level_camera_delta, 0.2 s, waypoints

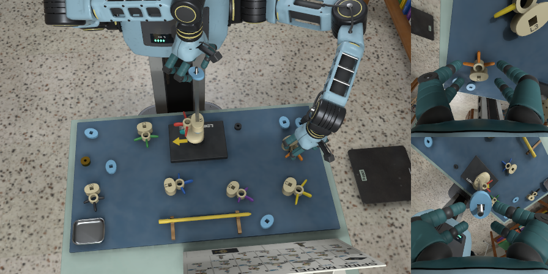R -29 895 748, 1 100 0, -66 0 -75, 38, tips 19 -27 112, 19 27 112, -19 27 111, -19 -27 112. L 284 1145 683, -10 98 19, -89 0 -45, 57, tips 19 37 131, 19 -37 131, -19 -37 131, -19 37 131. Base. Camera 1219, 1 85 53, 100 -1 0

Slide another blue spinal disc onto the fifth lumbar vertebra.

R506503494487500485501t500499500i500500500m500500500r500501499 L500500500500501500499t500500500i500500500m500500500r500500500 B500500500
